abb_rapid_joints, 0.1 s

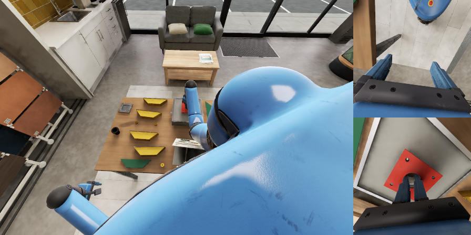R joints 37 22 81 0 -103 -38, 470 -507 96, 0 0 -100, -2 100 0, 15. L joints 15 -8 116 0 -109 33, 371 294 85, 0 0 -100, -75 66 0, 94. Torso joints 758. Base. Camera 83 -46 854, 41 -36 -84, -66 -75 0
T_ROB_R: MoveAbsJ [36.8,21.8,81.5,0.0,-103.2,-37.8], vmax, fine, tool0;
T_ROB_R: g_MoveTo 14.6;
T_ROB_L: MoveAbsJ [15.2,-7.6,116.4,0.2,-108.7,33.3], vmax, fine, tool0;
T_ROB_L: g_MoveTo 94.0;
Set_torso [757.7];
Set_base [0.0,0.0,0.0];

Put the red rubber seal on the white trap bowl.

T_ROB_R: MoveAbsJ [36.8,21.7,80.7,0.0,-102.4,-37.8], vmax, fine, tool0;
T_ROB_R: g_MoveTo 18.0;
Set_base [0.1,-0.1,0.0];
